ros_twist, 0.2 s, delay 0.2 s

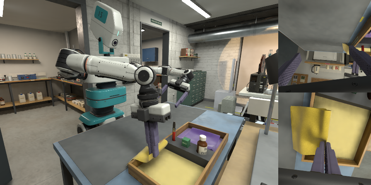R 646 -210 74, 14 0 -99, 99 7 14, 3. L 460 155 146, -12 -82 -56, 98 -1 -21, 128. Base. Camera 892 -532 364, -68 70 -20, 72 70 -1

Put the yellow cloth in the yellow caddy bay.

right_twist: {linear: {x: 0.046, y: -0.006, z: -0.023}, angular: {x: -0.02, y: -0.14, z: 0.01}}
right_gripper: {position: 0.005}
left_twist: {linear: {x: 0.000, y: 0.000, z: 0.000}, angular: {x: 0.00, y: 0.00, z: 0.00}}
left_gripper: {position: 0.128}
cmd_vel: {linear: {x: 0.000, y: 0.000}, angular: {z: 0.00}}
